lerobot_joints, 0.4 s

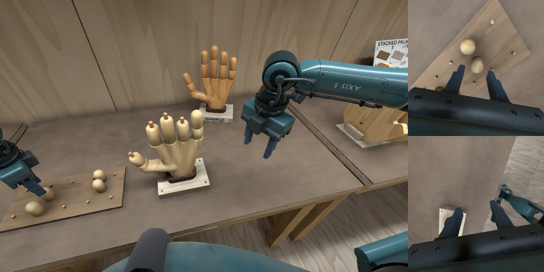R joints 91 59 -89 118 -89 91 -57, 399 -240 201, 0 0 -100, -91 -42 0, 56. L joints 100 55 -126 81 -79 64 146, 501 388 85, 0 0 -100, 83 55 0, 45. Torso joints 474. Base. Camera 109 -20 557, 70 -17 -69, -24 -97 0
{"right_j1.pos": 91.1, "right_j2.pos": 59.2, "right_j3.pos": -89.4, "right_j4.pos": 117.6, "right_j5.pos": -88.6, "right_j6.pos": 91.1, "right_j7.pos": -56.7, "right_grip.pos": 51, "left_j1.pos": 99.9, "left_j2.pos": 54.7, "left_j3.pos": -125.6, "left_j4.pos": 81.1, "left_j5.pos": -79.1, "left_j6.pos": 63.8, "left_j7.pos": 145.8, "left_grip.pos": 41, "t1.pos": 474.4, "forward.pos": 0.0, "left.pos": 0.0, "turn_left.pos": 0.0}

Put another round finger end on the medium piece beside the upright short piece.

{"right_j1.pos": 91.1, "right_j2.pos": 59.2, "right_j3.pos": -89.4, "right_j4.pos": 117.6, "right_j5.pos": -88.6, "right_j6.pos": 91.1, "right_j7.pos": -56.8, "right_grip.pos": 51, "left_j1.pos": 96.7, "left_j2.pos": 52.9, "left_j3.pos": -125.4, "left_j4.pos": 78.2, "left_j5.pos": -78.7, "left_j6.pos": 61.9, "left_j7.pos": 144.8, "left_grip.pos": 41, "t1.pos": 474.4, "forward.pos": 0.1, "left.pos": 0.2, "turn_left.pos": 0.0}
